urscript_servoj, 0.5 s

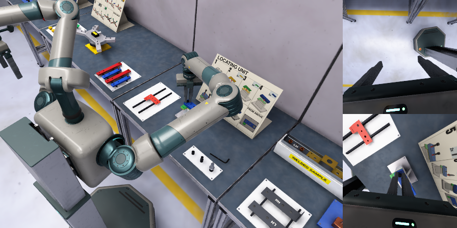R joints 112 27 -108 97 -71 80 22, 616 -120 127, 0 0 -100, 68 -74 0, 12. L joints 128 20 49 122 47 90 25, 78 571 315, 0 0 -100, 0 -100 0, 128. Torso joints 630. Base. Camera -199 -664 1069, 53 43 -73, 63 -78 0
servoj([1.9595, 0.4799, -1.8879, 1.6861, -1.2437, 1.4039, 0.3817]) # right
rq_move(231) # right
servoj([2.2339, 0.3425, 0.8508, 2.1278, 0.8164, 1.5751, 0.4376]) # left
rq_move(0) # left
set_torso([0.630])
set_base([0.000, 0.000, 0.0000])

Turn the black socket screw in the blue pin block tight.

servoj([2.0535, 0.4451, -2.0384, 1.6860, -1.1555, 1.2951, 1.6090]) # right
rq_move(255) # right
servoj([2.2325, 0.3428, 0.8530, 2.1305, 0.8185, 1.5729, 0.4366]) # left
set_torso([0.631])
set_base([0.000, 0.000, -0.0002])
